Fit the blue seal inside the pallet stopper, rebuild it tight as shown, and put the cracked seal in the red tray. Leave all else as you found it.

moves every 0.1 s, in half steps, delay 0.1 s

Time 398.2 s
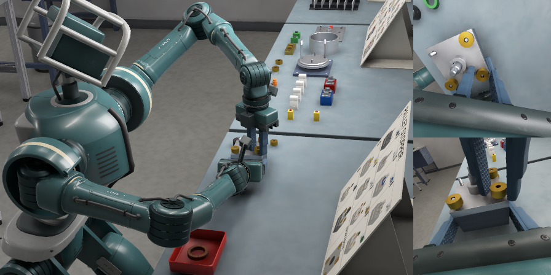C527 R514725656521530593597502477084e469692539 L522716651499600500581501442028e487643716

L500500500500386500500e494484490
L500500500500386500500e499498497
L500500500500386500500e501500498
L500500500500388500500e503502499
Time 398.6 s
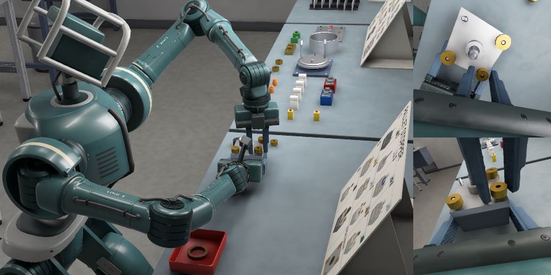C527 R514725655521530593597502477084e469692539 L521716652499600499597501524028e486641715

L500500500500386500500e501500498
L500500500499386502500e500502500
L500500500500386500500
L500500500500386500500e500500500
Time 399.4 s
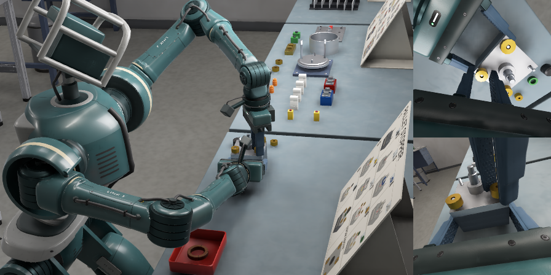C527 R514725655521530593597502477084e469692539 L520716651501600499459501591028e486641715

L500498500500386500500e500500500
L500500500500386500500e500500500
L501500498500390500500
L500500500500410500500e495488493
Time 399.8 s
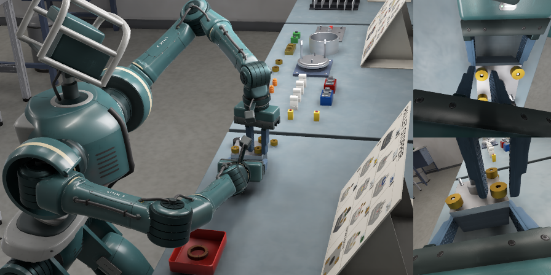C527 R514725655521530593597502477084e469692539 L520716650501600500404501528028e486640714

L500500500500436500500
L500500500500466500500
L500500500501490498472
L500500500
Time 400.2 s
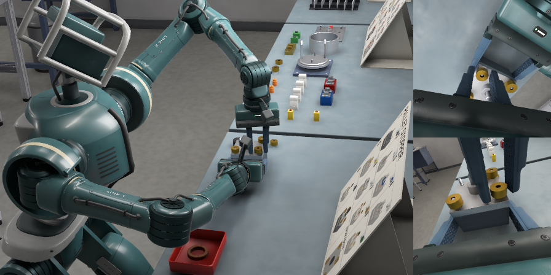C527 R514725655521530593597501477084e469692539 L520716650501600501400501498024e485638713

hold
hold
L500500500500504500500
L500500500500524500500
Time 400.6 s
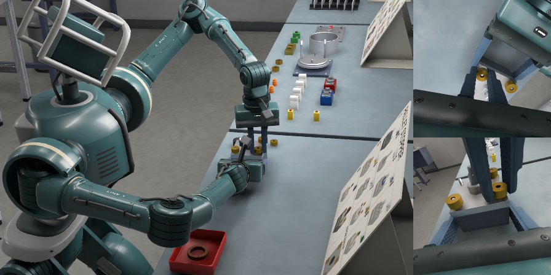C527 R514725655521530593597502477084e469692539 L520716650501600501400501500020e485638713

L500500500500550500500
L500500500500580500500
L498498499500602500500
L498498499500612500500e512528513
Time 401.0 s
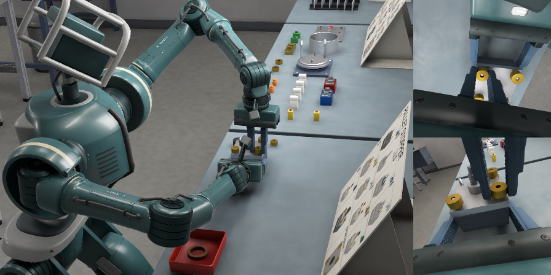C527 R514725655521530593597501477084e469692539 L520716651501600500416501553020e486642715

L499498497500614500500
L500498500499614502500
L500498500499614502500
L498498499500614500500e509522509
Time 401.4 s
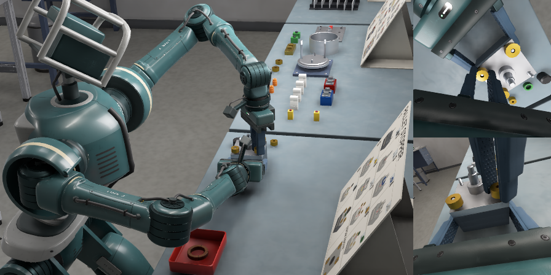C527 R514725655521530593597501477084e469692539 L520716651500600499487501599020e488647717

L498498499500614500500
L500500500500614500500
L500500500500614500500
L500500500500614500500
